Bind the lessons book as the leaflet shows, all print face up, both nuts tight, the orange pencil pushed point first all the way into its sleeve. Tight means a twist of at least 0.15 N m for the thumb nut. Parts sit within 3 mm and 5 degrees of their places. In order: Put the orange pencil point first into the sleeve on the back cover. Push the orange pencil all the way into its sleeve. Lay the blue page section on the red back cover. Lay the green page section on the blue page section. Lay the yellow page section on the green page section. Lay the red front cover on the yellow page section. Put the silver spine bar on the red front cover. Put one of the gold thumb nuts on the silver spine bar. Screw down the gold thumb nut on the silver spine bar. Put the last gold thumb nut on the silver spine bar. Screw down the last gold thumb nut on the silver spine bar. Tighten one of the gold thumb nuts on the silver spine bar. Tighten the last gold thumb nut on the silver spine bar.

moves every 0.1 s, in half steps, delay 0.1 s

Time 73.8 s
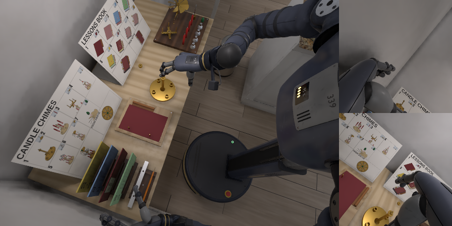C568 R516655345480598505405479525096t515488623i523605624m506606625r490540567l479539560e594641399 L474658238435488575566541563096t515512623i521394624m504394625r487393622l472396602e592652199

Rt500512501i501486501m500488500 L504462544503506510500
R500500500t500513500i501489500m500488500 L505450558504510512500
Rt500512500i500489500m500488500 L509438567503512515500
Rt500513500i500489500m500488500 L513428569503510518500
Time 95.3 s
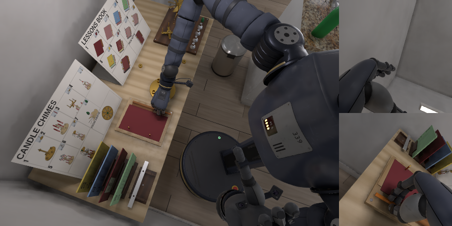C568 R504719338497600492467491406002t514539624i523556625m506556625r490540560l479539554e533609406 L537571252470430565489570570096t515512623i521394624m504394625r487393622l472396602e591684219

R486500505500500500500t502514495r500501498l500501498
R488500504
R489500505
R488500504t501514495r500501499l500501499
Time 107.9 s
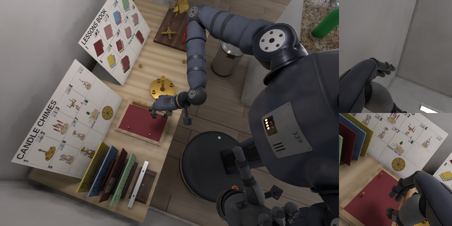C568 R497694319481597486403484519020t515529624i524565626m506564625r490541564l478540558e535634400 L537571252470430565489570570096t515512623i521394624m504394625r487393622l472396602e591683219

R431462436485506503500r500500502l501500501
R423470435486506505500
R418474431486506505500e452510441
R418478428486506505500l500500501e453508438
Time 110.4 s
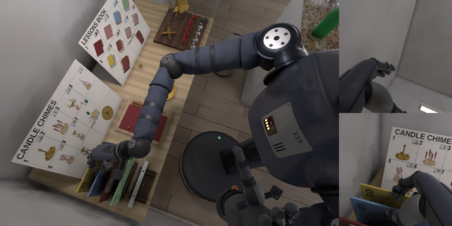C568 R445688265468585459409485539020t515529624i523565626m506564625r490540566l479539560e512645351 L537571252470430565489570570096t515512623i521394624m504394625r487393622l472396602e591683218

R501534502
R502524503t500504500i500494499m500496500
R504510502
R503500500i500494500m500496500
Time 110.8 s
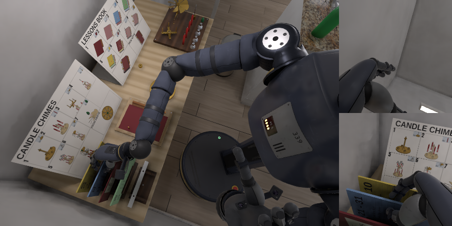C568 R445693266468585459409485539014t515532624i523561625m506561625r490540566l479539560e513647350 L537571252470430565489570570096t515512623i521394624m504394625r487393622l472396602e591683218

Rt500503500i500496500m500496500
Rt499503500i500496500m500496500
R499500498t499503500i500495500m500496500
Rt500504500i500496500m500496500e496494501
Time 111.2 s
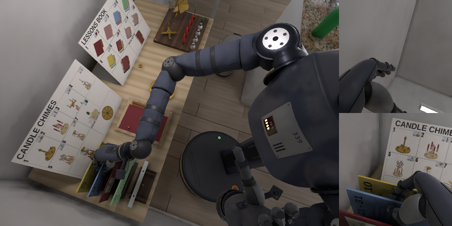C568 R445693266468585459409485539006t515535624i524556625m506557625r490540566l479539560e513647350 L537571252470430565489570570096t515512623i521394624m504394625r487393622l472396602e591683218

Rt500504500i500495500m500496500
Rt500499500i500499500m500495500
Rt501507498i499496499m500498499
Rt503522491i497490495m499492495r500501498l500500498
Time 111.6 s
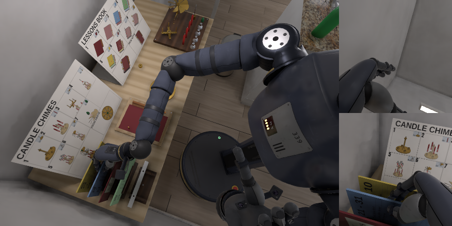C568 R445693266468585459409485539002t515535624i524553626m506553625r490540566l479539560e513646350 L537571252470430565489570570096t515512623i521394624m504394625r487393622l472396602e591684219

R500494500t505536482i496484492m499486491r500500497
R500480500t505537479i496481490m499484489r500500497l501500497
R501460502i496481490m500483490r500500497
R501442504t506535480i496480490r500500497l501501498
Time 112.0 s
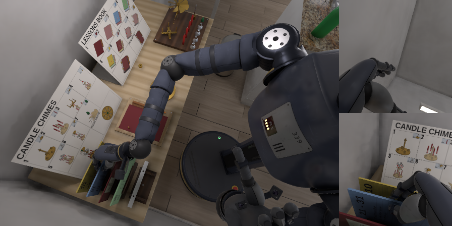C568 R445689266468585459409485539000t514539623i522553625m505553624r490540562l479540557e512645351 L537571252470430565489570570096t515512623i521394624m504394625r487393622l472396602e591684219

R501422509t506535481r500500497l501500498e486468518
R505406516r500500497l500500498e483458525
R508398524499502498500e485456531
R510398527496502498500r500501497l500500498e488458531
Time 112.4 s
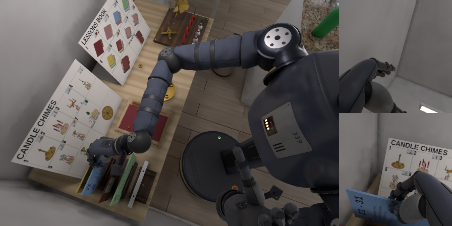C568 R446670269468585459409485540000t515539623i523553625m506553625r490540559l479540554e509637356 L537571252470430565489570570096t515512623i521394624m504394625r487393622l472396602e591683218

R515412534493504497500e494466536
R523434542489510495500l500501498
R529452550485514493500
R531464557484516492500r499501499l500501499
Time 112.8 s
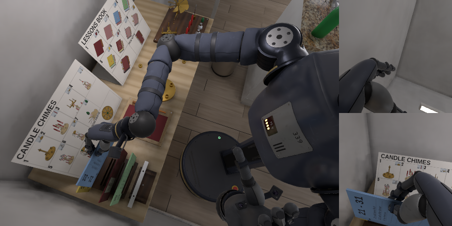C568 R451655278467583454412491546000t515539623i523553625m506553625r490541557l478541552e509633365 L537571252470430565489570570096t515512623i521394624m504394625r487393622l472396602e591683218

R529474558480518490500
R530482555477520489500
R530490555476520488500t505535481r500502499l500501499e525504551
R532496554476522488500e528502552
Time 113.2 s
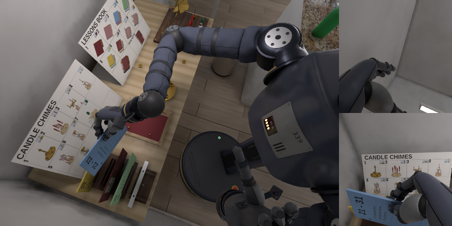C568 R457650289467577446419506559000t515539623i523553625m506553625r490542556l478541552e514633375 L537571252470430565489570570096t515512623i521394624m504394625r487393622l472396602e591683218

R532502554475522489500
R532508551476522490500
R531516549477522489500
R527526547476520488500
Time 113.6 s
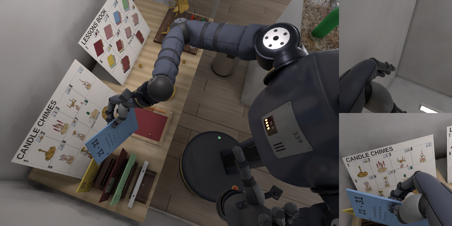C568 R464652300463570439431523569000t515539623i523553625m506553625r490543556l478542551e522636386 L537571252470430565489570570096t515512623i521394624m504394625r487393622l472396602e591683218

R524532547476520488500
R524534547476522488500
R524536544475522489500
R524540540476522490500e546500543
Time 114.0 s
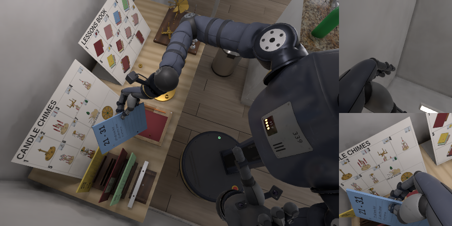C568 R469659310458561433445542572000t515539623i523552625m506553625r490543556l478542551e532638395 L537571252470430565489570570096t515512623i521394624m504394625r487393622l472396602e591683218

R523546538477522489500e544496540
R523548538476520488500
R523548538475520489500
R523548538475522489500e558512529
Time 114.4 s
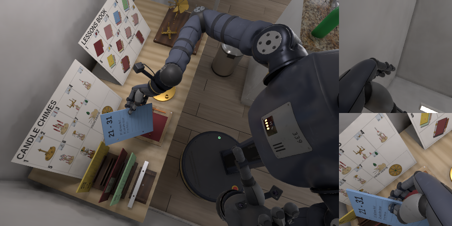C568 R473669318452552430461559571000t515539623i523552625m506553625r490543556l478542551e542636404 L537571252470430565489570570096t515512623i521394624m504394625r487393622l472396602e591683218

R524550540477522489500e564524523
R527552540477522489500e567522521
R525552538476522488500e566518519
R523552538475520489500e568522512
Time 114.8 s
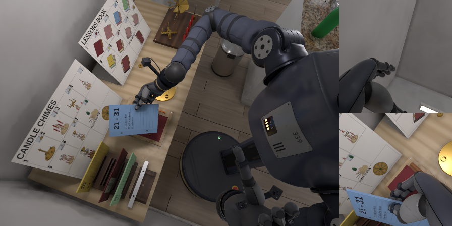C568 R478679326444544430478574564000t515539623i523552625m506553625r490543556l478542551e556641408 L537571252470430565489570570096t515512623i521394624m504394625r487393622l472396602e591683218

R523550538476520490500e574530506
R524550540477522489500e578532503
R524550540476522488500e579534493
R524550537475522489500e580538484
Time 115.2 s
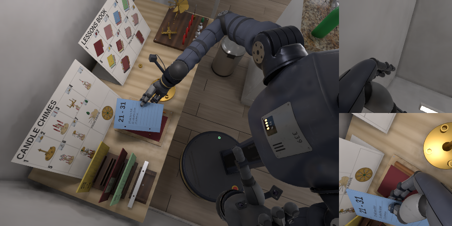C568 R483690335437536431493585552000t515539623i523552625m506553625r490543556l478542551e572647409 L537571252470430565489570570096t515512623i521394624m504394625r487393622l472396602e591683218

R526548536476522490500e581544476
R525548534477522489500e580546467
R521542532479520491500e572540463
R518534529483518493500e559532465
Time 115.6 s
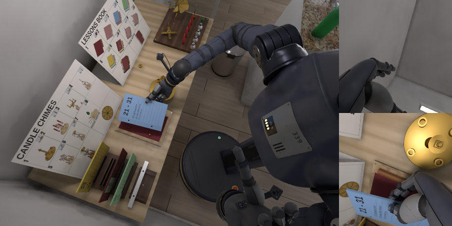C568 R488700343429530436507593536000t515539623i523552625m506553625r490543556l478542551e589656402 L537571252470430565489570570096t515512623i521394624m504394625r487393622l472396602e591683218

R513524518489512495500e538522475
R506510508e516510488
Re504504495
hold
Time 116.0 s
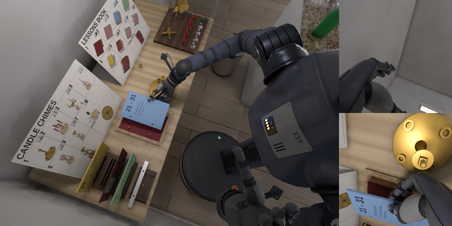C568 R489703345426529439511594531000t515539623i523552625m506553625r490543556l478542551e594659399 L537571252470430565489570570096t515512623i521394624m504394625r487393622l472396602e591683218

hold
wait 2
R500500497499500498500
hold
hold
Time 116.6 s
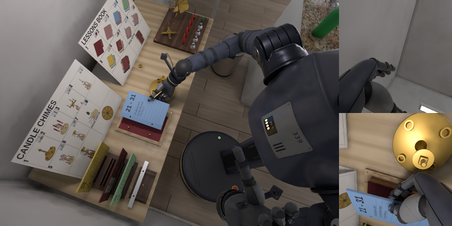C568 R489703345426529439511594531000t515539623i523552625m506553625r490543556l478542551e594659399 L537571252470430565489570570096t515512623i521394624m504394625r487393622l472396602e591683218

hold
R500498493499500498500e499510491
R495498484496500495500e493520480
R493498473496502491500e488534467
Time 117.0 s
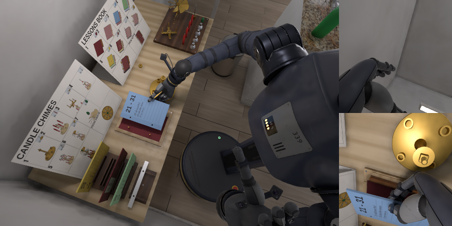C568 R489703343427529438513595530000t515539623i523552625m506553625r490543556l478542551e593661397 L537571252470430565489570570096t515512623i521394624m504394625r487393622l472396602e591683219

R491498467496502488500e483542456
R492504469497502492500t505534482m499482489e488544449
R491512474e498538450
R494516485e502528459
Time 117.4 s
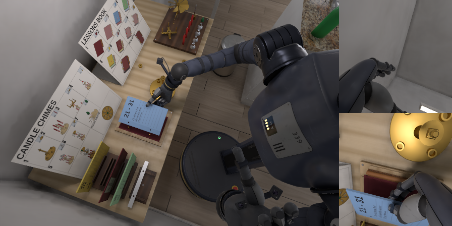C568 R487704337428532439519594527000t514539623i523552625m506553625r490543556l478542551e591670387 L537571252470430565489570570096t515512623i521394624m504394625r487393622l472396602e591684219

R497516492e504520468
R499514496e507514475
R502510496e508512477
R503508498e508512477
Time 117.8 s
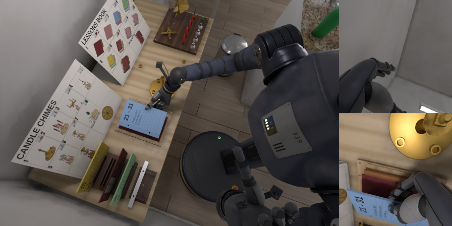C568 R487707336428532439519594528000t514539623i523552625m506553625r490543556l478542551e592674381 L537571252470430565489570570096t515512623i521394624m504394625r487393622l472396602e591683219

R502506499e506510478
R497504500e501506487
R494504502e495504496
R494504502e494502499
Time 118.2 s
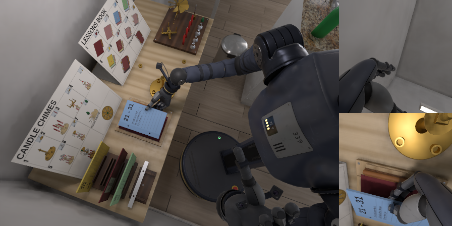C568 R486708336428532439519594527000t514539623i523552625m506553625r490543556l478542551e593675378 L537571252470430565489570570096t515512623i521394624m504394625r487393622l472396602e591684218

R496504501
R502504499
R505504496
hold
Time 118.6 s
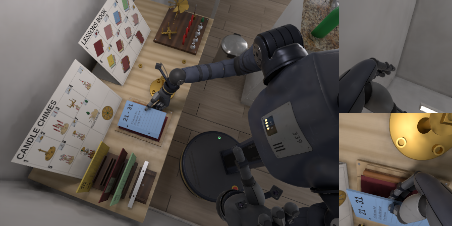C568 R486709336428532439519594527000t514539623i523552625m506553625r490543556l478542551e593675378 L537571252470430565489570570096t515512623i521394624m504394625r487393622l472396602e591683219

R503502498
R502502499
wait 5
R500500503
hold
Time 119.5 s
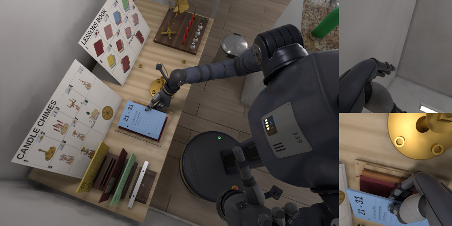C568 R486709335428532439519594527000t515539623i523552625m506553625r490543556l478542551e593675378 L537571252470430565489570570096t515512623i521394624m504394625r487393622l472396602e591683219

hold
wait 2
R498500501
hold
R500500500
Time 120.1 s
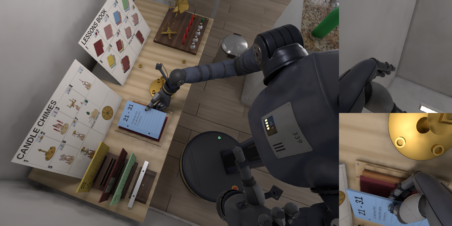C568 R486709336428532439519594527000t515539623i523552625m506553625r490543556l478542551e593675378 L537571252470430565489570570096t515512623i521394624m504394625r487393622l472396602e591683219

R504500499
hold
R504500502
R502498503
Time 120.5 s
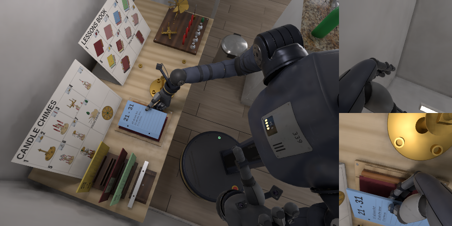C568 R487709336428532439519594527000t515539623i523552625m506553625r490543556l478542551e594675378 L537571252470430565489570570096t515512623i521394624m504394625r487393622l472396602e591683219

R501498504
R498500504
hold
R498500497
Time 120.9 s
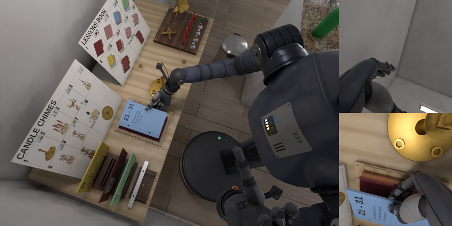C568 R487709336428532439519594527000t515539623i523552625m506553625r490543556l478542551e594675378 L537571252470430565489570570096t515512623i521394624m504394625r487393622l472396602e591683219

R498500497
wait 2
R499500498
R500500497
R502500496
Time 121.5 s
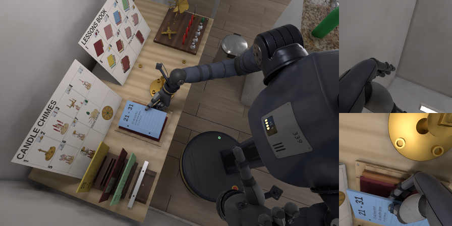C568 R486709336428532439519594527000t515539623i523552625m506553625r490543556l478542551e593675378 L537571252470430565489570570096t515512623i521394624m504394625r487393622l472396602e591683219

R505498496
R507498500
R505500504
R501500504
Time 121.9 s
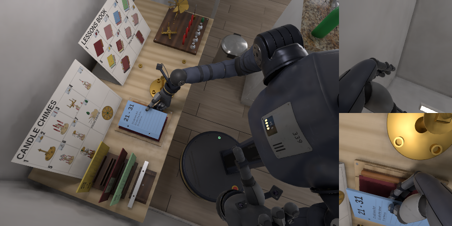C568 R487709336428532439519594527000t515539623i523552625m506553625r490543556l478542551e594675378 L537571252470430565489570570096t515512623i521394624m504394625r487393622l472396602e591683219

R495500504
hold
R497498500
hold
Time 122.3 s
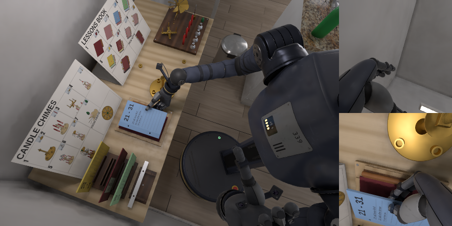C568 R487709336428532439519594527000t515539623i523552625m506553625r490543556l478542551e594675378 L537571252470430565489570570096t515512623i521394624m504394625r487393622l472396602e591683219

R502500499
hold
hold
R502500499
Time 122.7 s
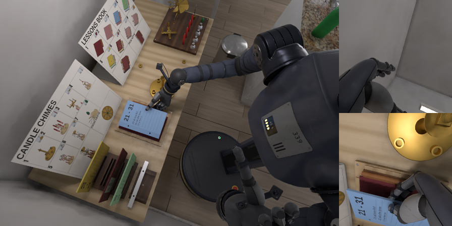C568 R487709336428532439519594527000t515539623i523552625m506553625r490543556l478542551e594675378 L537571252470430565489570570096t515512623i521394624m504394625r487393622l472396602e591683219

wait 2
Rt504534482i495480489
hold
R499500498502502499500
R500500500
R502498503500500500500
R502500506
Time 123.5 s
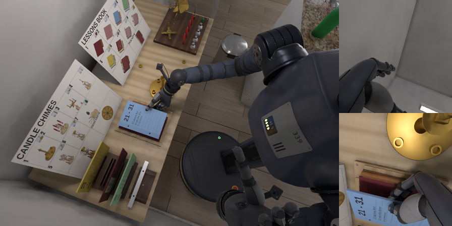C568 R487709336427533440519594527000t514539623i523552625m506553625r490543556l478542551e594675377 L537571252470430565489570570096t515512623i521394624m504394625r487393622l472396602e591683219

R499500506
R495500504
R492500499
R494500495
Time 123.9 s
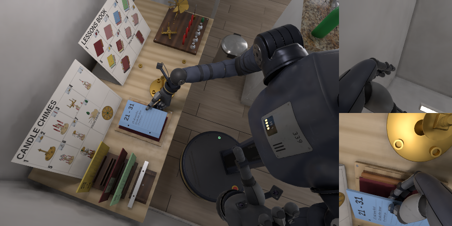C568 R486709337427532439519594527000t514539623i523552625m506553625r490543556l478542551e593675378 L537571252470430565489570570096t515512623i521394624m504394625r487393622l472396602e591683219

R498500494
R503498498
R504498502
R504500505
